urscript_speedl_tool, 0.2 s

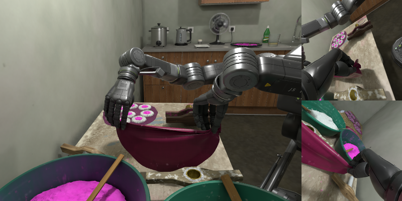R -98 297 561, -19 97 -14, -9 -16 -98, 0, tips 16 37 125, 22 51 126, 4 49 126, -12 47 122, -27 49 109. L 175 296 530, 0 100 0, 25 0 -97, 0, tips 16 -38 126, 21 -52 126, 4 -49 127, -13 -47 122, -27 -49 109. Camera 476, -1 36 93, 100 3 0

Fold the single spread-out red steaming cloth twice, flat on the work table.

speedl(in_tool([0.003, -0.117, 0.015, 0.03, 0.07, 0.01]), a=5) # right
rq_move(255) # right
set_thumb([0.000, 0.000, 0.000]) # right
set_index([0.000, 0.000, 0.000]) # right
set_middle([0.000, 0.000, 0.000]) # right
set_ring([0.000, 0.000, 0.000]) # right
set_little([0.000, 0.000, 0.000]) # right
speedl(in_tool([0.038, -0.105, 0.040, 0.05, 0.02, -0.04]), a=5) # left
rq_move(255) # left
set_thumb([0.000, 0.000, 0.000]) # left
set_index([0.000, 0.000, 0.000]) # left
set_middle([0.000, 0.000, 0.000]) # left
set_ring([0.000, 0.000, 0.000]) # left
set_little([0.000, 0.000, 0.000]) # left
